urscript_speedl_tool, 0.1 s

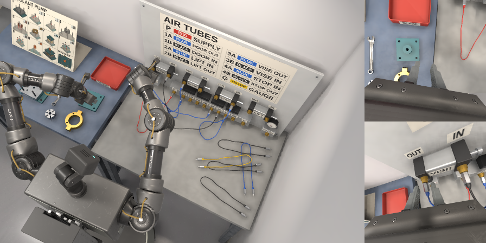R -97 1481 1007, 13 77 62, 88 20 -43, 28. L -376 1491 845, 20 94 29, 82 0 -57, 28. Base. Camera 1692, 4 90 44, 100 -5 0

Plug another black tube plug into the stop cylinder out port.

speedl(in_tool([0.000, 0.000, 0.000, 0.00, 0.00, 0.00]), a=5) # right
rq_move(248) # right
speedl(in_tool([0.000, 0.000, 0.000, 0.00, 0.00, 0.00]), a=5) # left
rq_move(190) # left
set_base([0.000, 0.000, 0.00])
